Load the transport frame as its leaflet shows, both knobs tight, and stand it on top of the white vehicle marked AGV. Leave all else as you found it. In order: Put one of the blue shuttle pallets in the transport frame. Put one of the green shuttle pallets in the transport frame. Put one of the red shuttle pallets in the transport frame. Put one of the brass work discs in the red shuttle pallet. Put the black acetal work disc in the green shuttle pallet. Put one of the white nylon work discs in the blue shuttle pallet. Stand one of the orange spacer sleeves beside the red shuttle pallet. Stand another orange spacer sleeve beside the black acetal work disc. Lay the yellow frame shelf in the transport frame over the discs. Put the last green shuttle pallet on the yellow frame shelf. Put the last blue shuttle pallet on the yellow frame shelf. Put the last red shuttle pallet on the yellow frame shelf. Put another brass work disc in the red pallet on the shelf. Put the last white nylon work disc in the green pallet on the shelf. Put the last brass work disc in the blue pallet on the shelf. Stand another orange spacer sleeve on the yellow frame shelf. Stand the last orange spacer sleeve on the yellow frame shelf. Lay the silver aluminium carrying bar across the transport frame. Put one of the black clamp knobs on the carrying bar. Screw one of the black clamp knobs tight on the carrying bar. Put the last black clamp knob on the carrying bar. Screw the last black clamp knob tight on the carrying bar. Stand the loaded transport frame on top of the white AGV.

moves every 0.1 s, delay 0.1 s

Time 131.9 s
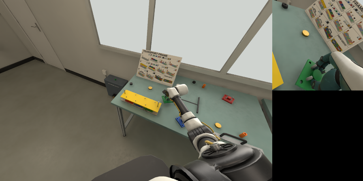C545 R569669395500600500492500600023t515529624i524566625m507567625r490543556l478542551e573618290 E478545

hold
R492489498500502500500
R483479497500504500500
R473467497500507500500
R466461496500509500500t503521493i498489497m499490496
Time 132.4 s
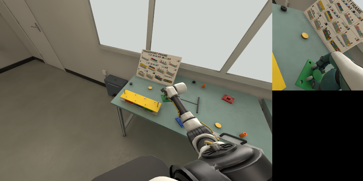C545 R563663394500600500497500600023t515529624i524566625m507567625r490543556l478542551e571619290 E478545

R458457496500511500500
R453461495500513500500
R446473495500515500500
R442488495499516500500
R438501495499516500500
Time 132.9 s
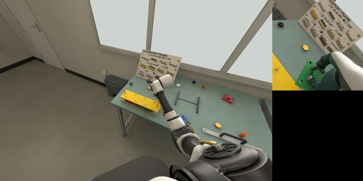C545 R539648392499600500521500598023t516529624i523567625m506567624r490543556l478542551e548624293 E478545

R440508494500516499500
R443515494500515499500
R450518495500513500500
R461517495500510500500
R472513496500507500500
